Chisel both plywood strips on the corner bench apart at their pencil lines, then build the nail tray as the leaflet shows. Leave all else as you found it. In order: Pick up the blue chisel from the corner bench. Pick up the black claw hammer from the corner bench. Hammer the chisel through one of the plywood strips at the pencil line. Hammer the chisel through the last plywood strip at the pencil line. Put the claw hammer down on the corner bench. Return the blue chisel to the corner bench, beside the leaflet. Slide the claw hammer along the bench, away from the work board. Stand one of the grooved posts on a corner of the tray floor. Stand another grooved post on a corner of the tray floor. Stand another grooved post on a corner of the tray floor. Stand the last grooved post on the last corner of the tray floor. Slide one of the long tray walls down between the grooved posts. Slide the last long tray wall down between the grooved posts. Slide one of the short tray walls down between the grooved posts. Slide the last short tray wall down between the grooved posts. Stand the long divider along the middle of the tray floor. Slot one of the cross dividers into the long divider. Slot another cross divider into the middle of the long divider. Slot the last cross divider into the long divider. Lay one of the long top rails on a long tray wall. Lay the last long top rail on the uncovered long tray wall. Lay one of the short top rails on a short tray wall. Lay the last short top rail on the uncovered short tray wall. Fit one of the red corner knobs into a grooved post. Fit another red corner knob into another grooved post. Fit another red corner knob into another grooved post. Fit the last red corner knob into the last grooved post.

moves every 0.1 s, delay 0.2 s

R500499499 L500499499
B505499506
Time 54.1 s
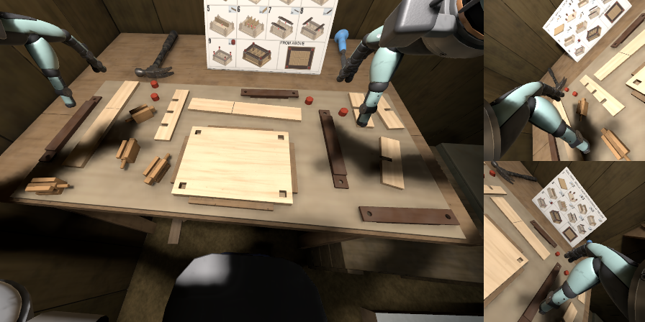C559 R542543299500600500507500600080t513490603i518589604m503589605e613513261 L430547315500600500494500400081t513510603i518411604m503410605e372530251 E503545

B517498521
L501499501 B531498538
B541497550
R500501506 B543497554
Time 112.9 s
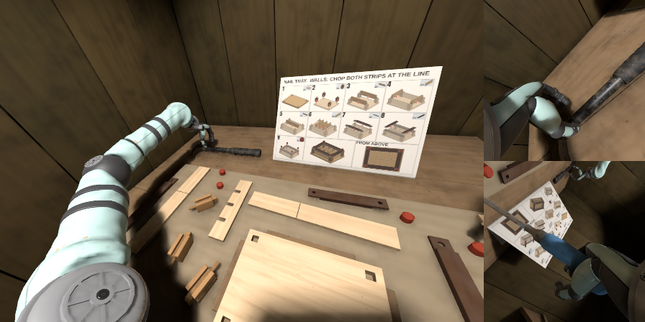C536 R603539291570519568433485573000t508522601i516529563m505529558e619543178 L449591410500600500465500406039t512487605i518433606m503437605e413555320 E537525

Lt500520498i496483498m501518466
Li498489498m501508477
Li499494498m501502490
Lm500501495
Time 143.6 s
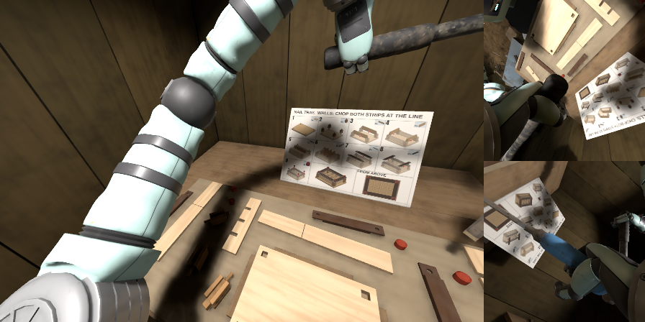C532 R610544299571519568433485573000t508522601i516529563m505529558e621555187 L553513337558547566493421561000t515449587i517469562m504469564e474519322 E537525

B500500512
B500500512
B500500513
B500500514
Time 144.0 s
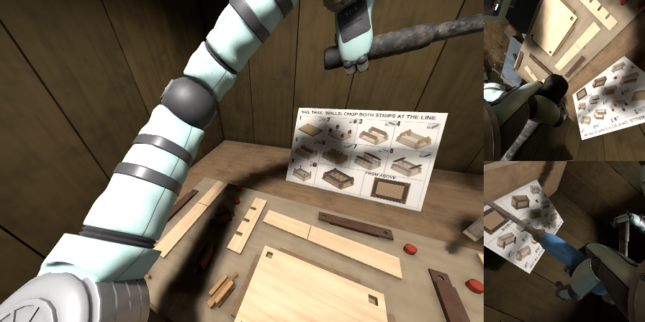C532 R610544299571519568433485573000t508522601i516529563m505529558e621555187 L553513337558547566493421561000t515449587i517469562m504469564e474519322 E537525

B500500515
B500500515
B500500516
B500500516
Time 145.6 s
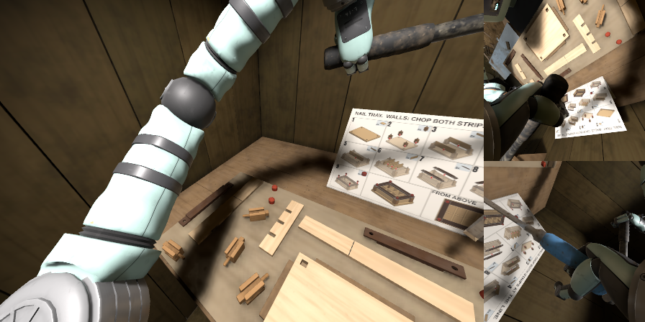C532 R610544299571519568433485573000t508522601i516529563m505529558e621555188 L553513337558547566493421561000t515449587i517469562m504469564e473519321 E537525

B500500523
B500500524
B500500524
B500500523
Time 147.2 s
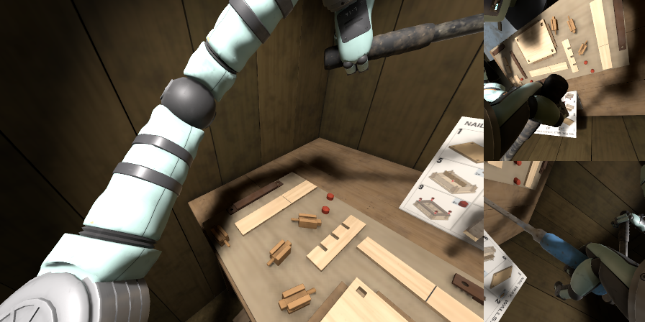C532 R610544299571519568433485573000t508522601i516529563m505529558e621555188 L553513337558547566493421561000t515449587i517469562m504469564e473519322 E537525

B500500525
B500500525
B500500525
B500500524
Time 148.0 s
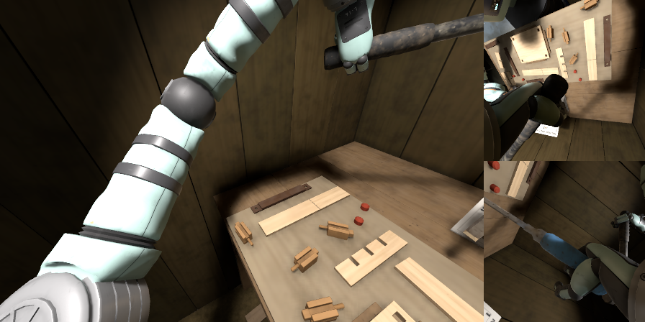C532 R610544299571519568433485573000t508522601i516529563m505529558e621555188 L553513337558547566493421561000t515449587i517469562m504469564e473519321 E537525

B500500523
B500500523
B500500523
B500500522
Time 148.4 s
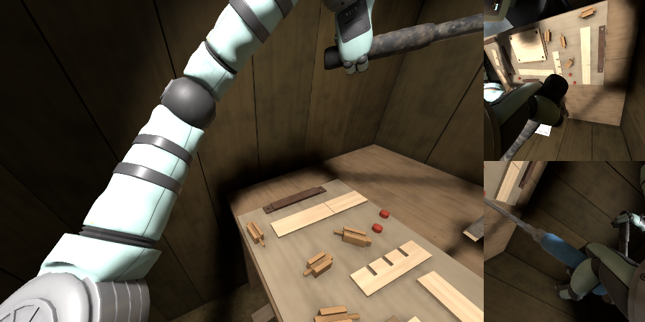C533 R610544299571519568433485573000t508522601i516529563m505529558e621555188 L553513337558547566493421561000t515449587i517469562m504469564e473519321 E537525

B500500522
B500500522
B500500521
B500500521
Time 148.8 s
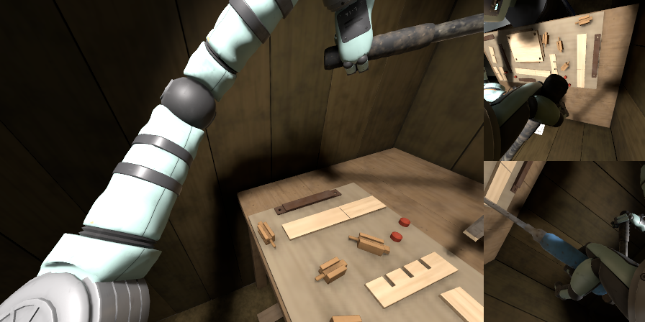C532 R610544299571519568433485573000t508522601i516529563m505529558e621555188 L553513337558547566493421561000t515449587i517469562m504469564e473519321 E537525

B500500521
B500500520
B500500519
B500500518
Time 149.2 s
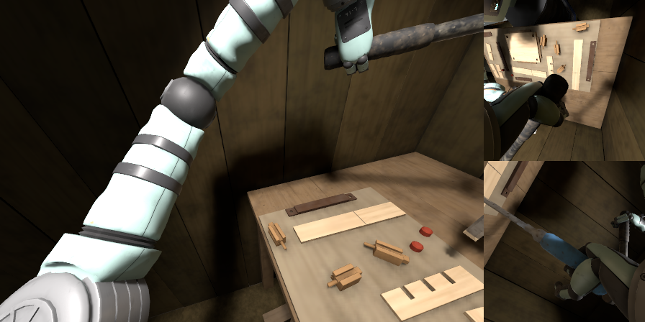C532 R610544299571519568433485573000t508522601i516529563m505529558e621555187 L553513337558547566493421561000t515449587i517469562m504469564e474519322 E537525

B500500518
B500500518
B500500517
B500500516
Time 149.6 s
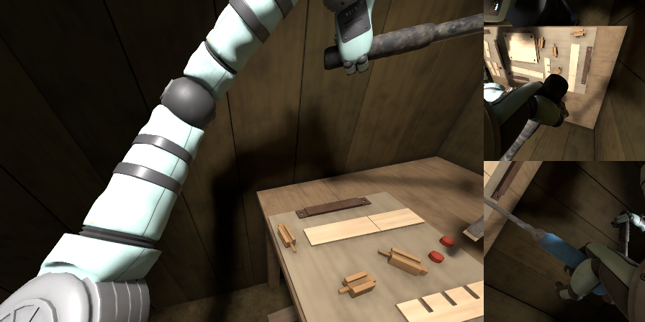C532 R610544299571519568433485573000t508522601i516529563m505529558e621555188 L553513337558547566493421561000t515449587i517469562m504469564e473519321 E537525

B500500516
B500500515
B499500514
B499500514
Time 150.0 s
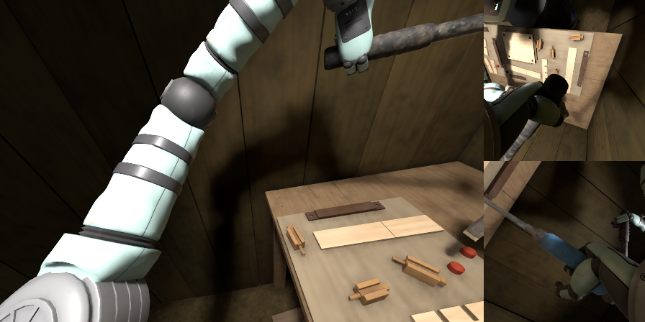C532 R610544299571519568433485573000t508522601i516529563m505529558e621555187 L553513337558547566493421561000t515449587i517469562m504469564e473519321 E537525

B500500513
B500500512
B500500511
B500500511
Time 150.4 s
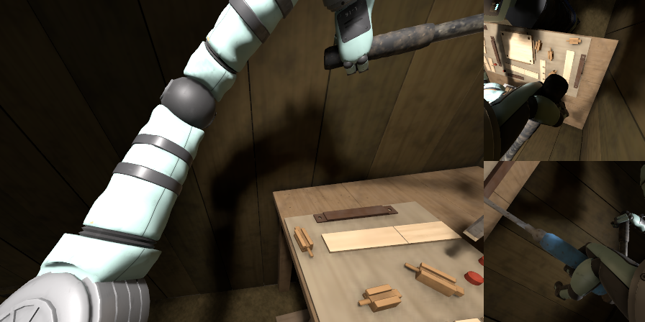C532 R610543299571519568433485573000t508522601i516529563m505529558e621555187 L553513337558547566493421561000t515449587i517469562m504469564e474519322 E537525

L498498498500500500500 B500500496
B500500481
B500500480
hold
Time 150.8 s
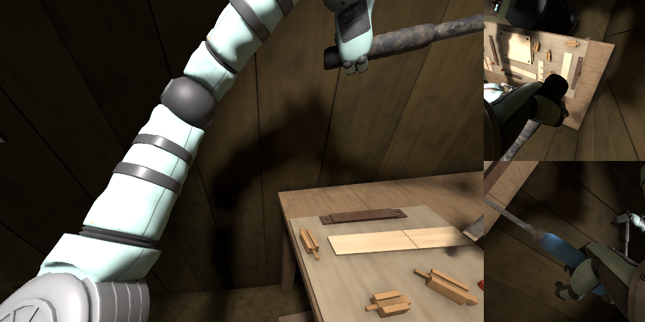C533 R610543298571519568433485573000t508522601i516529563m505529558e622555185 L553513337557547567495420560000t515449587i517469562m504469564e476519320 E537525

hold
L495497501
hold
hold
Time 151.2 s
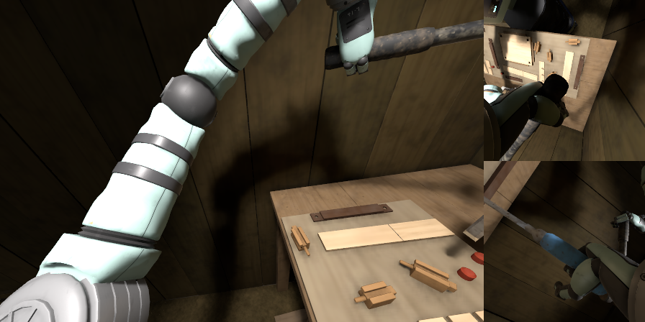C532 R610544299571519568433485573000t508522601i516529563m505529558e621555187 L553513337557547567496420560000t515449587i517469562m504469564e474519321 E537525

hold
hold
hold
hold
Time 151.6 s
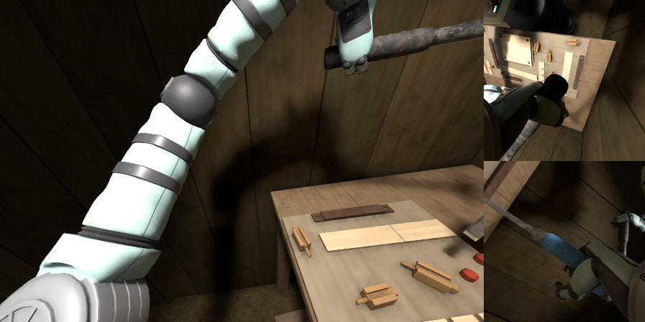C532 R610544299571519568433485573000t508522601i516529563m505529558e621555187 L553513337557547567496420560000t515449587i517469562m504469564e475519321 E537525

L497498499500500500500
hold
hold
hold
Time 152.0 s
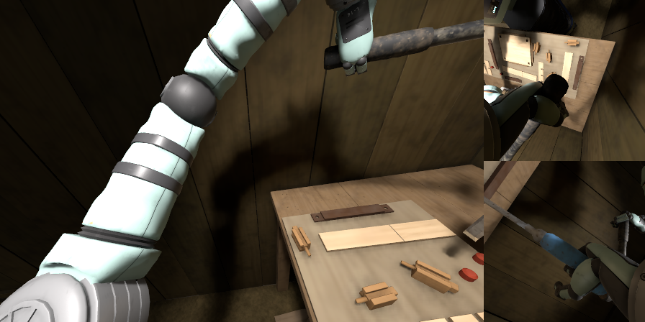C533 R610543299571519568433485573000t508522601i516529563m505529558e621555187 L553513337555548568499419558000t515449587i517469562m504469564e475518320 E537525

hold
hold
hold
hold
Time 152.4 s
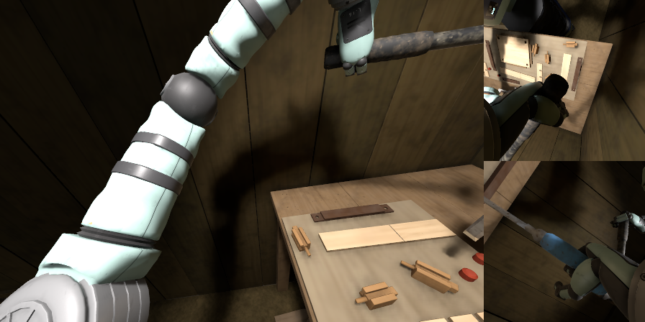C532 R610544299571519568433485573000t508522601i516529563m505529558e621555187 L553513337555548568498419558000t515449587i517469562m504469564e475518320 E537525

hold
B500500502
B500500506
B500500511
B500499515
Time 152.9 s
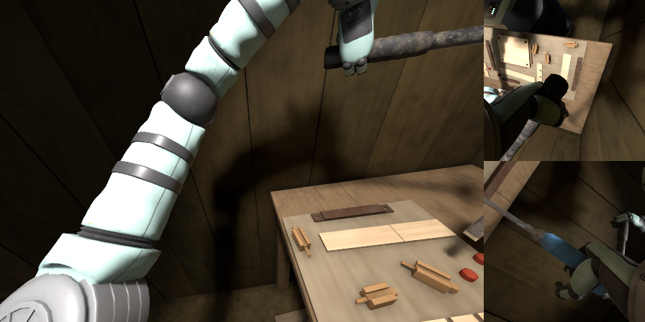C532 R610544299571519568433485573000t508522601i516529563m505529558e621555187 L553513337555548568498419558000t515449587i517469562m504469564e475518320 E537525

B499499517
B499500518
B500500518
B500499516
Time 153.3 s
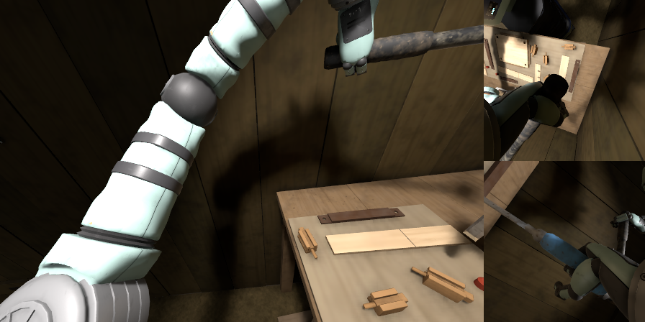C532 R610544299571519568433485573000t508522601i516529563m505529558e621555187 L553513337555548568498419558000t515449587i517469562m504469564e475518320 E537525

B500500512
B500500508
hold
hold
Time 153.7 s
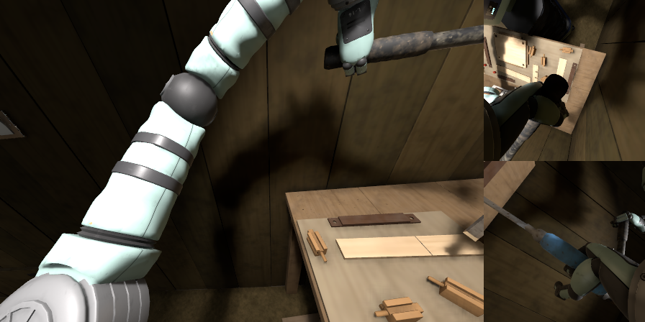C532 R610544299571519568433485573000t508522601i516529563m505529558e621555187 L553513337555548568498419558000t515449587i517469562m504469564e475518320 E537525

L498497498500500500500
E489499
E463497
E429494
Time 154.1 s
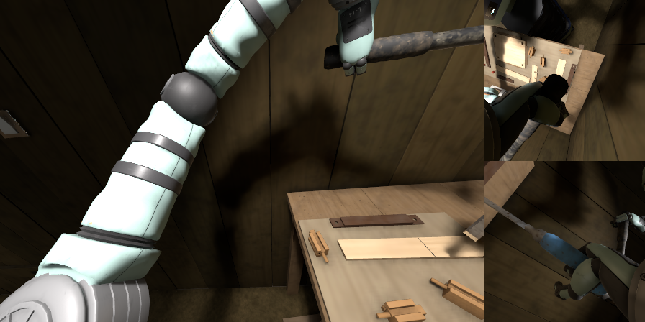C532 R609543299571519568433485573000t508522601i516529563m505529558e621555187 L553513338554548569501418557000t515449587i517469562m504469564e476517319 E537525

E398491
E379489
E376489
E390491
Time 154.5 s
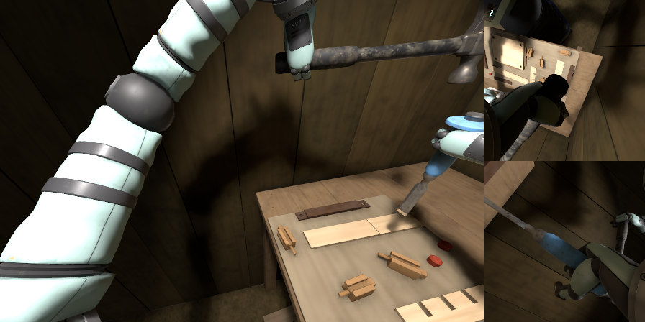C533 R581544329546519587414485549000t508522601i516529563m505529558e627555226 L515513348530548582484417554000t515449587i517469562m504469564e448517307 E519523

L499497497 E419493
hold
hold
hold
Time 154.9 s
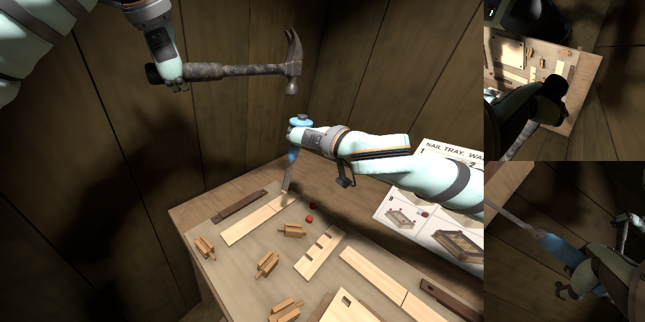C531 R528544353504519598401485507000t508522601i516529563m505529558e613556280 L460514342491548587462417542000t515449587i517469562m504469564e417518276 E493521

hold
hold
hold
hold
R493511508499503499500 L498499499502500495500
